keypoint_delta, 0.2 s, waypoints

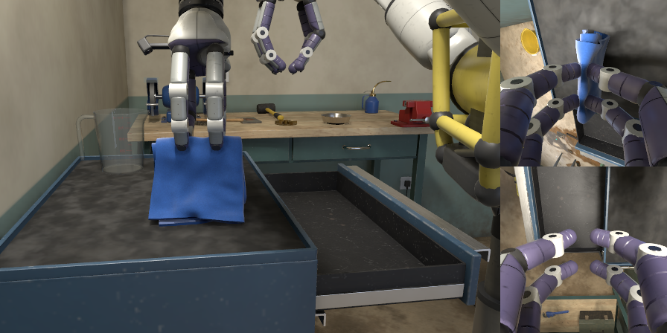R 91 25 1145, 2 99 -14, -99 0 -16, 20, tips 29 -23 234, 29 23 235, -29 23 235, -29 -23 234. L -87 149 785, 2 89 -45, -2 45 89, 4, tips 29 15 232, 29 -15 232, -29 -16 233, -29 13 231. Camera 1242, 0 24 97, 100 0 0

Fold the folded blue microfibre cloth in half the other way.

R499501501501500499501499499t500499500i500501500m500500500r500500500 L500527564499500500499504508t500477489i500534481m500537481r500467483
